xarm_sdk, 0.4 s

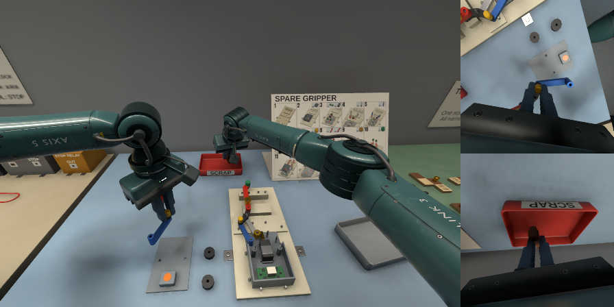R 705 -26 55, 48 12 -87, -26 97 -1, 11. L 400 121 111, 0 -1 -100, -76 65 0, 12. Base. Camera 118 -5 444, 84 -5 -54, -6 -100 0
right.set_servo_cartesian([704.7, -25.9, 55.4, -179.5, 29.5, -164.9])
right.set_gripper_position(81)
left.set_servo_cartesian([400.5, 120.9, 111.3, -179.8, -0.4, -130.8])
left.set_gripper_position(93)
base.move(0.0, 0.0, 0.0)

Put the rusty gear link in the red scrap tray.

right.set_servo_cartesian([704.5, -26.2, 31.7, -179.6, 29.5, -164.9])
right.set_gripper_position(0)
left.set_servo_cartesian([400.5, 120.9, 111.6, -179.8, -0.4, -130.8])
left.set_gripper_position(0)
